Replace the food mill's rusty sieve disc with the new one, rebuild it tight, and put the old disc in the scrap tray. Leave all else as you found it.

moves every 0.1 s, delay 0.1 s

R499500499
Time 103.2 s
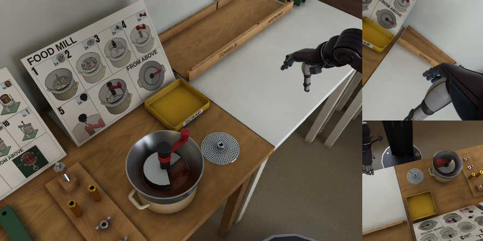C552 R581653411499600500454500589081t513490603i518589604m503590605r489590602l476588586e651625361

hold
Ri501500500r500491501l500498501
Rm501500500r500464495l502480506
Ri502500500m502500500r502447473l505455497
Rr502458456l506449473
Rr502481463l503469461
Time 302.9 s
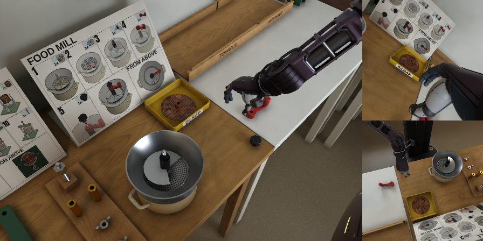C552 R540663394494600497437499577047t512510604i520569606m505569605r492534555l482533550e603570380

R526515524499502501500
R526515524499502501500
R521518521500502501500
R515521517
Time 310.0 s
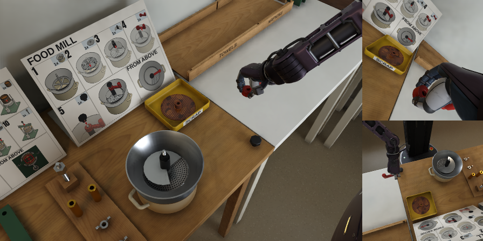C552 R544656401501600505448496585018t513523604i521551605m505557605r492535548l482535543e604566381

R477482476
R476487474
R474488473
R474488472
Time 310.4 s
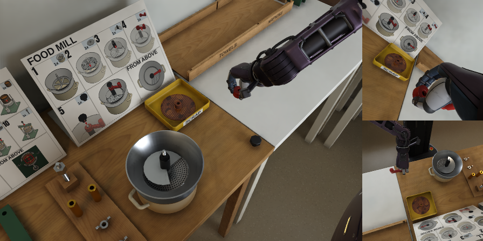C552 R535650391503600506449496586018t513523604i521551605m505557605r492535548l482535543e597566382

R474489472t502529488i497488496m499483492r500501499
R474490472e473501503
R475489472e470500502
R475489473e468498501
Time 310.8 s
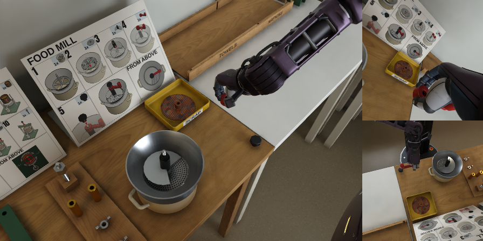C552 R525645381503600506449496586018t513523604i520551605m504557605r492536547l482535543e587567383

R475489473e469499500
R475488473e468500498
R474489472e460492497
R475494474e453483495
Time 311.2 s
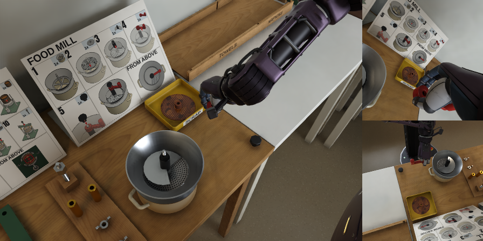C552 R516642371503600506449496586018t513523604i520551605m504557605r492536547l482535543e577567383

R474498475e450483491
R474501476e453489487
R474502476e457493485
R475502476e460494483
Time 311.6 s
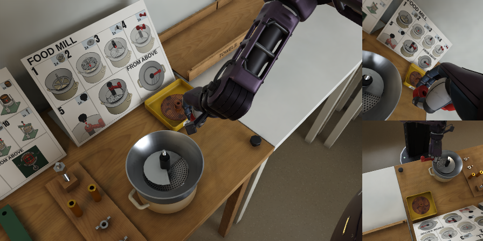C552 R505641361503600506449496586018t513523604i520551605m504557605r492536547l482535543e554561378

R475502476e462496481
R475502475e464496480
R475503476e465495478
R475507478e465495475
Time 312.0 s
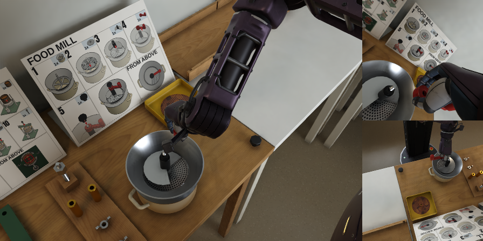C552 R495643352503600506449497586018t513523604i520551605m504557605r492536547l482535543e539559370

R476510482e470499476
R484507488
hold
R500500498t501529488m501482492
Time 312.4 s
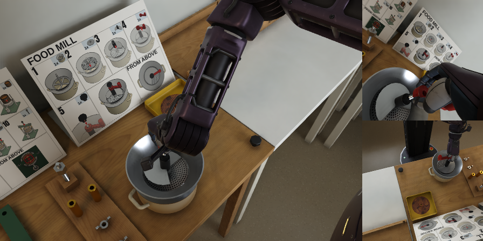C552 R488646347503600506449497586018t513523604i520551605m504557605r492536547l482535543e531559363

hold
hold
hold
hold
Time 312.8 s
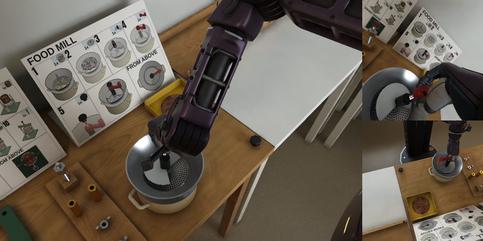C552 R488646347503600506449497586018t509523604i520550605m507557605r492536547l482535543e531559363

R501500499t507529488i498489496
hold
hold
hold
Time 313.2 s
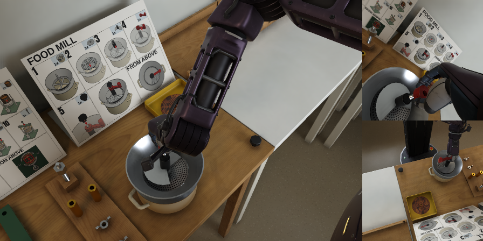C552 R488646347503600506449497586018t509523604i520550605m507557605r492536547l482535543e531559363

Rt508529488m497481491
hold
R500500498500503500500
R498503498500508500500
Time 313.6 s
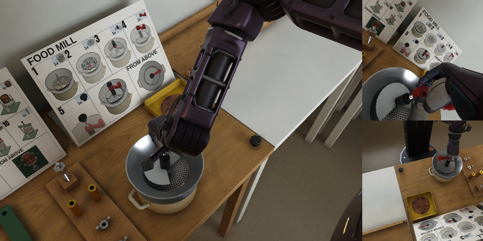C552 R488646347503600506450497587018t514523604i520551605m504556605r492536547l482535543e531559363

R497505498500512500500
R497505497501513500500e491508490
R497505497501511500500t501530487m501484492e490502490
R498506498
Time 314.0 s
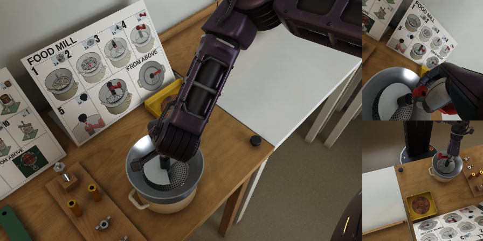C552 R487648346504600505465496594018t515523604i520551605m504555605r492536547l482535543e528562360

R499506498
R501506499
R501505499
Rt500530487
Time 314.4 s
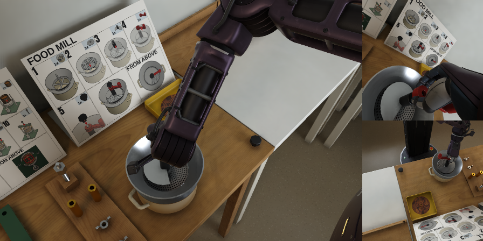C552 R487651346504600505466496594018t515523604i520551605m504556605r492536547l482535543e528564359

hold
hold
Rt500527489i498490496m500485493
Rt501524491i498491497m500486494
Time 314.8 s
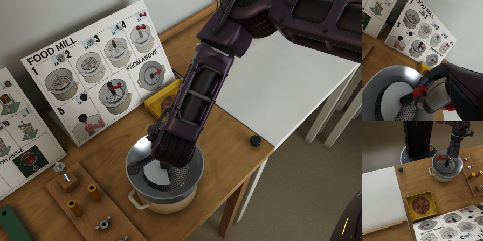C552 R487651346504600505466496594018t513523604i520551605m504556605r492536547l482535543e528564359

Rt501523492i499492497
Rt501522492
Rt501521493i499493498
Rt501520493m501486494
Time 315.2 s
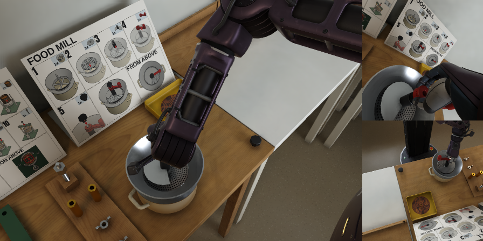C552 R487651346504600505466496594019t512523604i520551605m504557605r492536547l482535543e528564359

hold
Rm500487494
Rt501520494
hold
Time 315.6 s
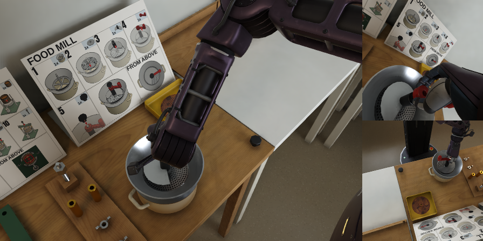C552 R487651346504600505466496594019t511522604i520551605m505557605r492536547l482535543e528564359

hold
hold
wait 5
Rt503520493i499494498
R501499499500499500500
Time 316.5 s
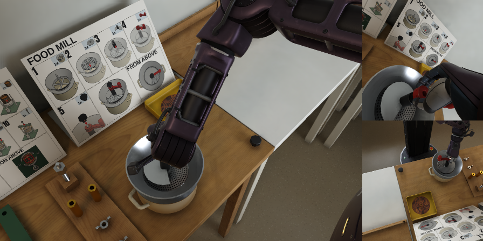C552 R487651346504600505466496594019t511522604i520551605m505557605r492536547l482535543e528564359

R501500499499498501500
R501500499499497501500
R501500498499496501500
R501500498499496501500
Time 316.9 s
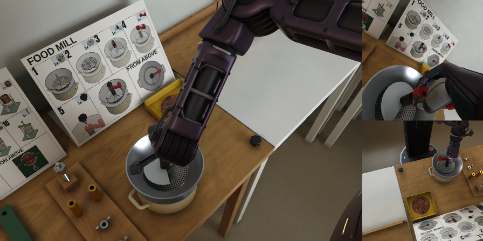C552 R487651346503600504463497593019t513522604i520551605m505557605r492536547l482535543e529564360

R501500499499496501500
R501500500499496501500
R500500500499496501500
R501500499499496501500
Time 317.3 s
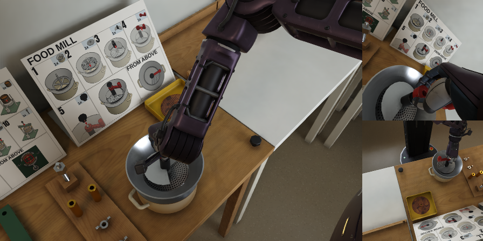C552 R487651346501600503458498591019t513522604i520551605m505557605r492536547l482535543e530563361

R501500499499496501500
hold
R500500499500498500500
hold
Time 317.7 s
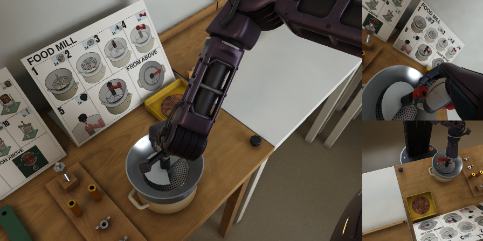C552 R488651347500600502454498589019t513522604i520551605m505557605r492536547l482535543e531563362

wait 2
R500501498
R500502498500499500500
hold
R500501499500499500500
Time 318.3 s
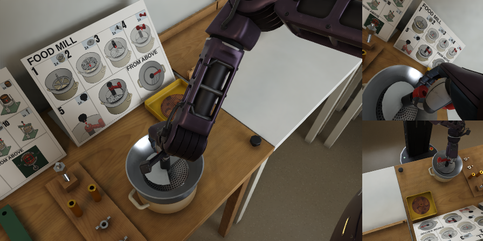C552 R487652346500600502453498588019t513522604i520551605m505557605r492536547l482535543e531564362

R501501499500499500500
R501502499
R501501499500499500500e503503502
R500501499500498500500e505506503
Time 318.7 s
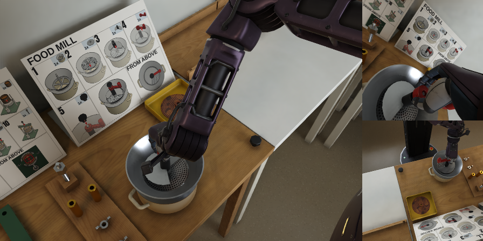C552 R488653347500600502452499588019t513522604i520551605m505557605r492536547l482535543e532564363

R500501499e505506503
R500502499e504506502
R500502499
hold
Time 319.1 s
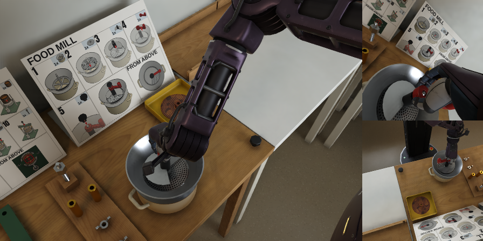C552 R488653347500600501450499587019t513522604i520551605m505557605r492536547l482535543e533566364

R500501498
R501501498
R501502498
R501502498
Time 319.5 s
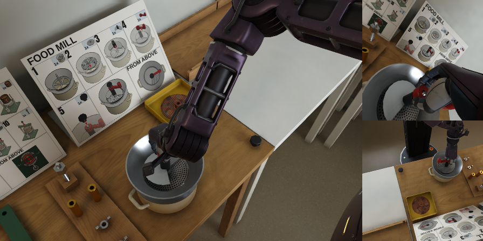C552 R488654347500600501450499587019t513522604i520551605m505557605r492536547l482535543e533567364

R500503498
hold
hold
hold
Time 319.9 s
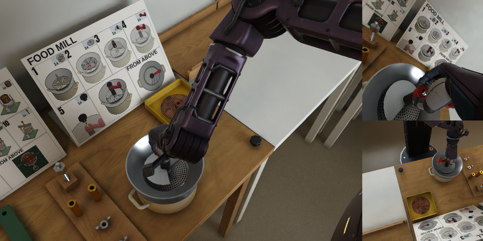C552 R488655347500600502450498587019t513522604i520551605m505557604r492536547l482535543e533567363

R501501499
hold
hold
hold
R500498499
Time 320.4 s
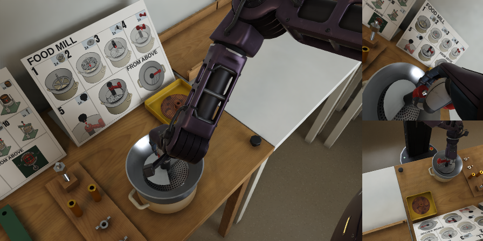C552 R488655347500600501450499587019t513522604i520551605m505557604r492536547l482535543e533568363

R501498499
hold
hold
hold
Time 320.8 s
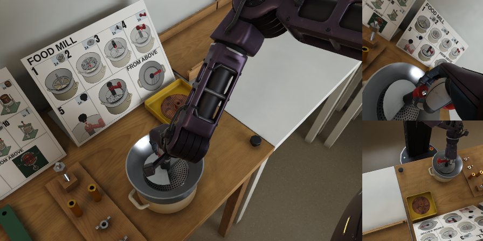C552 R488655347500600501450499587019t513522604i520551605m505557604r492536547l482535543e533568364

R500500499
R500501499
hold
R500502499t501519494i498493497
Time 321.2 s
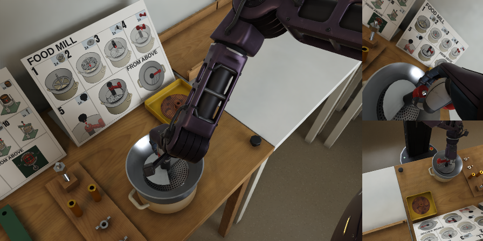C552 R488655347500600501450499587019t513522604i520551605m505557604r492536547l482535543e533568364

R500503499
hold
R501502499
hold
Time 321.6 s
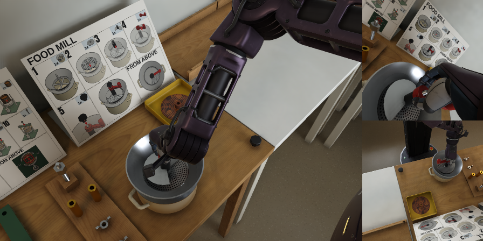C552 R488656347500600501450499587019t513522604i520551605m505557604r492536547l482535543e533568363

R501502499
R501502499
R501502499
hold
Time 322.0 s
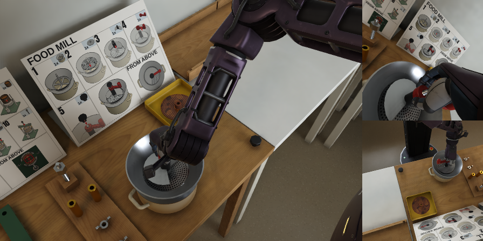C552 R488657347500600501450499587019t513522604i520551605m505557604r492536547l482535543e533569363

R501502499
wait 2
Rt500515496i499495499m500491497
Rt500505499i500498500m500497499
Rt500499500i500501500m500501500
Rt500497500i500503500m500503500
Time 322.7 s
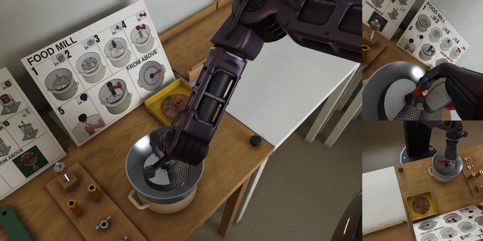C552 R488657347500600502450499587021t513521604i520552605m505557604r492536547l482535543e533569363

Rt500495500i500505500m500505500
R500500499t500486500i500519500m500516501r500499504l500498502
Ri500518500m500512501r500499503l501498503
Rt500492500i499511499m500506500r500498505l500499504
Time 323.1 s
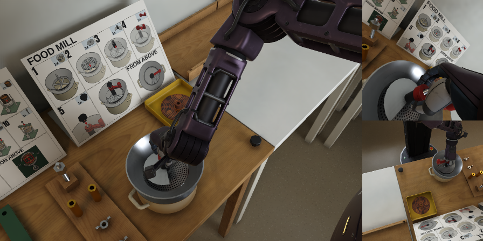C552 R488657347500600501450499587042t513512604i520565606m505568605r492535549l482534544e533570363

Rt500498500i500502500r500500503l500500502
Rr500501503l500500501
R500498499r500500502l500500501
R500493499
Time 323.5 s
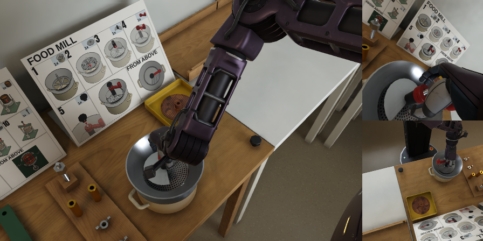C552 R488657347500600501450499587051t513507604i520570606m505571605r492535553l482533547e533569363

R500487499l500500501
R500484499r500500501l500500501
R500481499l500500501e499484503
R501475499r500499501l500500501
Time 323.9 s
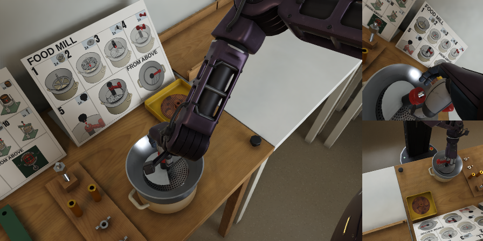C552 R488651347500600501450499587050t513508604i520570606m505571605r492535555l482533548e534565365

R501470499l500500501
R501477499l501499502
hold
hold
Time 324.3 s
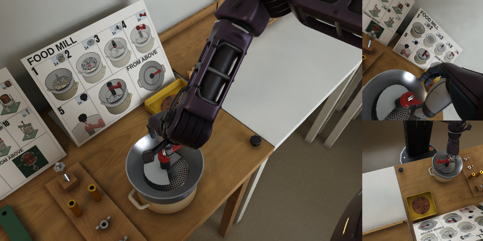C552 R488643347500600501450499587050t513508604i520570606m505571605r492534555l482532550e535559366

hold
R513499506500496500500
R527499513500492500500e524493518
R537499517500491500500e531489522
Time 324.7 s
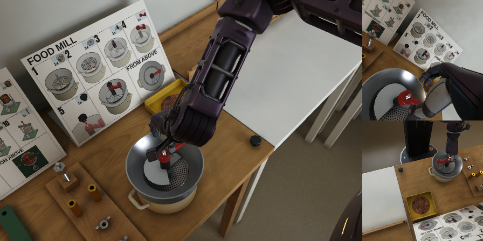C552 R493643350500600502446499584050t513508604i520570606m505571605r492534555l482532550e539558370

R538499517500491500500e532490520
R537499517499491500500e539493521
R535499516499490500500e551503523
R535499517499490500500e559508521
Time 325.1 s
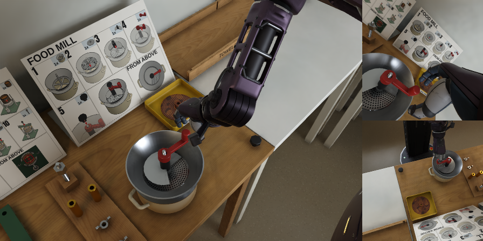C552 R506643356500600501437499578050t513508604i520570606m505571605r492534555l482532550e550555376

R535500518500491500500e563511517
R535500519500491500500e565509512
R534502518500491500500e564509506
R531510515500491500500e559513501
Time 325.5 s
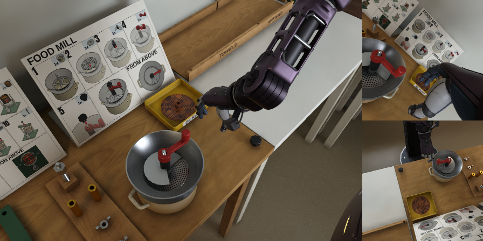C552 R521643365500600500426500568050t513508604i520570606m505571605r492534555l482532550e580559384

R527518513500491500500e551518496
R525523512500492500500e542519493
R524524512500492500500e537515492
R524523511500492500500e535513491
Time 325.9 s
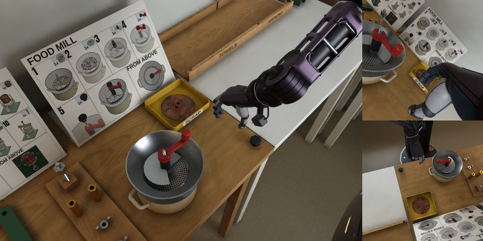C552 R531651370500600500419500558050t513508604i520570606m505571605r492534555l482532550e597566382

R525523511500492500500e530510491
R525523512500492500500e524507492
R525523512500492501500e517503494
R523522512500492501500e514503495
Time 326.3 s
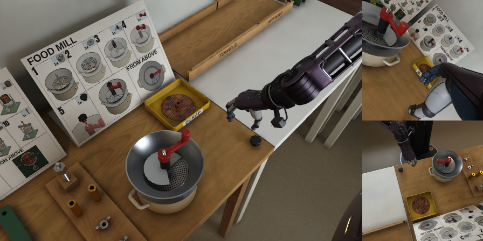C552 R541661376499600500413500549050t513508604i520570606m505571605r492534555l482532550e607569379

R523523512500493500500
R520523509500494500500
R516523507500496500500
R513522506500496500500
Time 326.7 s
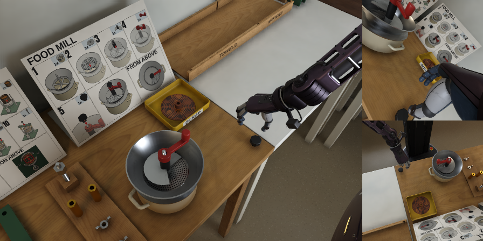C552 R549670380499600500409499541050t513508604i520570606m505571605r492534555l482532550e610572377

R513522505500496500500
R513522505500496500500
R512521504500497500500
R508518503
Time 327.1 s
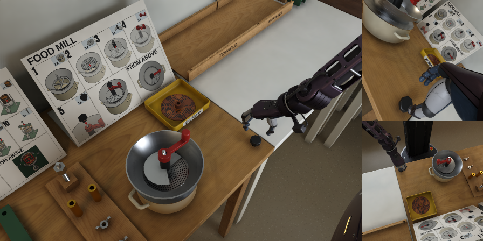C552 R554678382499600499407500537050t513508604i520570606m505571605r492534555l482532550e611576376

R503516501
R499516500
R498515499
R499509499
